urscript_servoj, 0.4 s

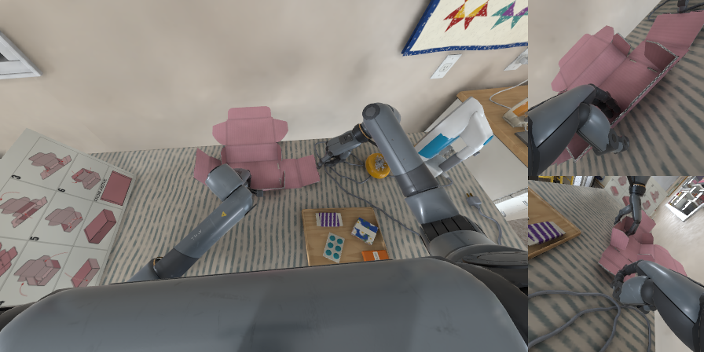R joints 15 39 -8 91 75 -91 -74, 513 -297 950, 1 -3 -100, 2 100 -3, 0, tips 35 77 95, 29 101 123, 6 40 65, -13 38 59. L joints 2 19 -47 115 -4 -79 41, 429 40 928, -14 2 -99, -97 19 14, 47, tips 17 -15 123, 26 -79 124, 6 -78 124, -15 -79 121. Torso joints 813. Base. Head -5 59. Camera 116 -8 1552, 51 -4 -86, -8 -100 0
servoj([0.2651, 0.6792, -0.1457, 1.5860, 1.3135, -1.5799, -1.2989]) # right
rq_move(255) # right
set_thumb([0.035, 0.077, 0.095]) # right
set_index([0.029, 0.101, 0.123]) # right
set_middle([0.006, 0.040, 0.065]) # right
set_ring([-0.013, 0.038, 0.059]) # right
servoj([0.0265, 0.3386, -0.8200, 2.0085, -0.0685, -1.3723, 0.7153]) # left
rq_move(130) # left
set_thumb([0.017, -0.015, 0.123]) # left
set_index([0.026, -0.079, 0.124]) # left
set_middle([0.006, -0.078, 0.124]) # left
set_ring([-0.015, -0.079, 0.121]) # left
set_torso([0.813])
set_base([0.000, 0.000, 0.0000])
set_head([-0.0786, 1.0324])

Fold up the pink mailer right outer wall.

servoj([0.2740, 0.6739, -0.1508, 1.6140, 1.3162, -1.5880, -1.2602]) # right
set_thumb([0.036, 0.077, 0.095]) # right
set_index([0.031, 0.126, 0.113]) # right
servoj([0.0293, 0.3370, -0.8211, 1.9823, -0.0416, -1.3840, 0.7054]) # left
rq_move(137) # left
set_thumb([0.017, -0.016, 0.123]) # left
set_index([0.025, -0.072, 0.125]) # left
set_middle([0.006, -0.081, 0.125]) # left
set_ring([-0.016, -0.079, 0.121]) # left
set_torso([0.812])
set_base([0.000, 0.000, 0.0004])
set_head([-0.0771, 1.0306])
